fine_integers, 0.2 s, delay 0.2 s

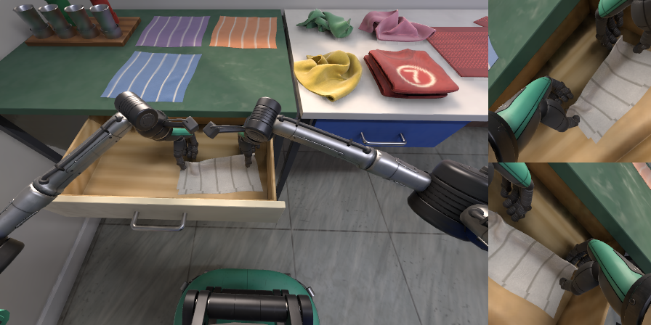R 509 14 676, -23 -1 -97, 95 20 -22, 39, tips 15 20 124, 21 74 126, 4 74 125, -13 74 122, -28 77 110. L 493 187 677, -34 0 -94, -92 22 33, 39, tips 15 -20 124, 21 -74 126, 4 -74 125, -13 -74 121, -27 -76 109. Base. Camera 198 3 1152, 52 3 -85, 4 -100 -1
50921,1405,67585,-18696,-22951,2211,3946,1504,1954,12395,2127,7387,12552,383,7412,12500,-1272,7435,12175,-2760,7661,10950,49259,18666,67707,17831,-22293,-3157,3882,1512,-1988,12444,2129,-7358,12567,390,-7382,12536,-1269,-7441,12134,-2746,-7632,10940,0,0,0

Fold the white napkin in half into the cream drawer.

49927,1325,70472,-18691,-22942,2241,4008,1516,1894,12397,2124,7418,12550,386,7443,12497,-1269,7465,12172,-2753,7698,10948,48606,18594,70672,17813,-22286,-3163,4008,1523,-1944,12445,2125,-7319,12565,393,-7394,12533,-1266,-7471,12130,-2739,-7670,10938,-8,1,0
